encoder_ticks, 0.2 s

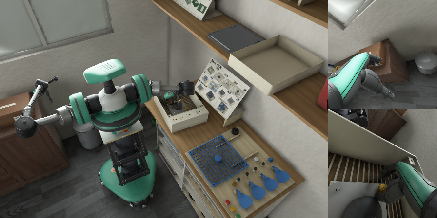R joints 85 123 -122 107 132 -51 -109, 165 -474 809, 1 1 -100, 48 87 1, 42, tips 12 14 124, 23 72 125, 6 72 125, -10 40 66, -21 40 59. L joints 65 113 -49 136 77 -69 58, 366 405 1096, 0 0 -100, -91 -42 0, 96, tips 15 12 123, 21 -106 124, 4 -106 125, -13 -107 122, -28 -104 102. Torso joints 289. Base. Camera -1059 149 2271, 60 -29 -74, -43 -90 -1
3011,3448,658,3261,3551,1464,808,42,12,14,124,23,72,125,6,72,125,-10,40,66,-21,40,59,2787,3339,1495,3597,2925,1259,2703,96,15,12,123,21,-106,124,4,-106,125,-13,-107,122,-28,-104,102,289,0,0,2048

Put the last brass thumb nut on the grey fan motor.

2998,3458,682,3275,3541,1453,820,34,15,22,124,23,72,125,6,71,125,-10,40,66,-21,39,60,2787,3338,1495,3597,2925,1258,2704,96,15,12,123,21,-106,124,4,-106,125,-13,-107,122,-28,-104,102,289,0,0,2048
